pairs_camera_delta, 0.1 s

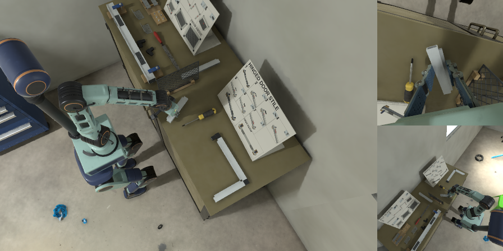R -82 -70 1424, 15 16 98, -84 -51 21, 32. Base. Camera 1355, -1 -37 -93

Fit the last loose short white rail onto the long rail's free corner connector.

position x=+21 y=+14 z=-27 rotation rx=-0.1 ry=-5.5 rz=-14.0 grip=-32 | base forward=+0 left=+0 turn_left=+0.0
